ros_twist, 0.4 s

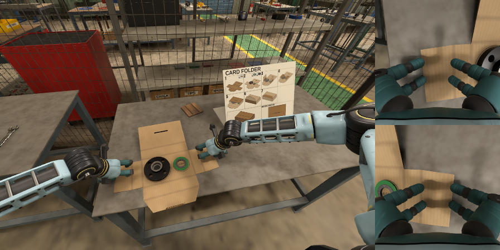R 510 -177 10, 32 23 -92, 14 -97 -19, 41, tips 19 -29 113, 19 28 113, -19 29 113, -19 -29 113. L 484 193 10, 35 -18 -92, 0 -98 19, 41, tips 19 29 113, 19 -29 113, -19 -28 112, -19 28 113. Base. Camera 133 -15 585, 70 -13 -70, -18 -98 0

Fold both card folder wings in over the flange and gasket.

right_twist: {linear: {x: 0.000, y: 0.015, z: 0.068}, angular: {x: 0.00, y: 0.00, z: 0.00}}
right_gripper: {position: 0.041}
right_thumb: {thumb_x: 0.000, thumb_y: 0.000, thumb_z: 0.000}
right_index: {index_x: 0.000, index_y: 0.000, index_z: 0.000}
right_middle: {middle_x: 0.000, middle_y: 0.002, middle_z: 0.002}
right_ring: {ring_x: 0.000, ring_y: 0.000, ring_z: 0.000}
left_twist: {linear: {x: 0.003, y: -0.019, z: 0.063}, angular: {x: 0.00, y: 0.00, z: 0.00}}
left_gripper: {position: 0.041}
left_thumb: {thumb_x: 0.000, thumb_y: 0.000, thumb_z: 0.000}
left_index: {index_x: 0.000, index_y: 0.000, index_z: 0.000}
left_middle: {middle_x: 0.000, middle_y: 0.000, middle_z: 0.000}
left_ring: {ring_x: 0.000, ring_y: 0.000, ring_z: 0.000}
cmd_vel: {linear: {x: 0.000, y: 0.000}, angular: {z: 0.000}}
